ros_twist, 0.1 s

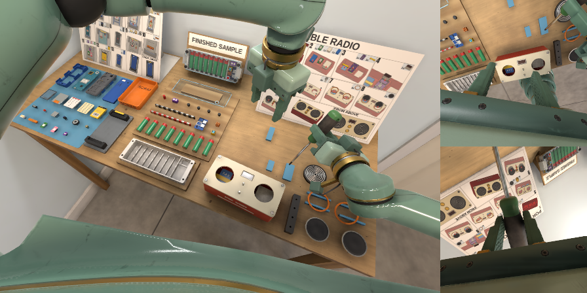R 476 -195 185, 91 22 -34, -8 92 38, 31. L 447 -35 285, 0 1 -100, -70 -71 -1, 60. Base. Camera 109 12 637, 52 9 -85, 17 -99 0

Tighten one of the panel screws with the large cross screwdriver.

right_twist: {linear: {x: -0.033, y: 0.066, z: 0.059}, angular: {x: -0.25, y: -0.43, z: 0.51}}
right_gripper: {position: 0.022}
left_twist: {linear: {x: -0.014, y: -0.101, z: 0.046}, angular: {x: 0.05, y: -0.06, z: -0.16}}
left_gripper: {position: 0.060}
cmd_vel: {linear: {x: 0.000, y: 0.000}, angular: {z: 0.00}}
